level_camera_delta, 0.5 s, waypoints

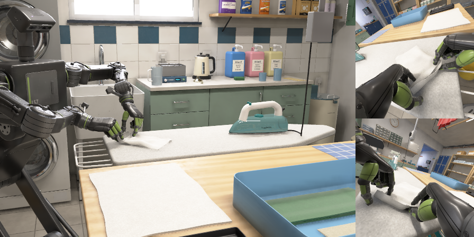R -243 441 1440, 54 80 24, 83 -48 -28, 0, tips 15 36 125, 16 56 126, 7 44 71, -10 41 61, -22 40 55. L -215 447 1541, -18 95 -24, -82 -1 58, 28, tips 15 -17 124, 15 -76 125, 6 -44 75, -10 -40 66, -21 -39 60. Camera 462, 0 24 97, 100 -1 0

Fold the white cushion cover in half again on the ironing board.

R502499499500500500501t500503498i500503498m500500503r500500504l500499504 L498501505500500500501t500499500i500500500m500500500r500500499l500500501
